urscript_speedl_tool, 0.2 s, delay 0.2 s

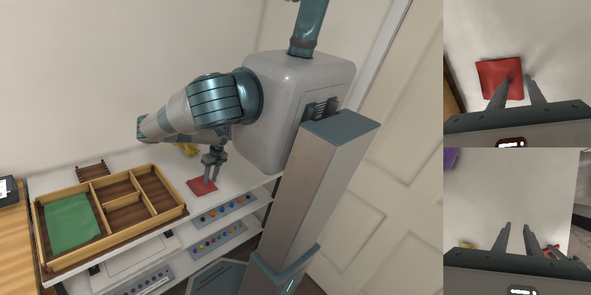R 138 747 1223, 3 97 -26, 29 -25 -92, 34. L 42 847 941, -7 100 -5, 80 9 60, 43. Base. Camera 855, 7 56 83, 99 -12 0

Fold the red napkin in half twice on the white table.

speedl(in_tool([0.000, 0.000, 0.000, 0.00, 0.00, 0.00]), a=5) # right
rq_move(188) # right
speedl(in_tool([-0.003, -0.009, 0.003, 0.03, 0.00, 0.00]), a=5) # left
rq_move(183) # left
set_base([0.000, 0.000, 0.00])
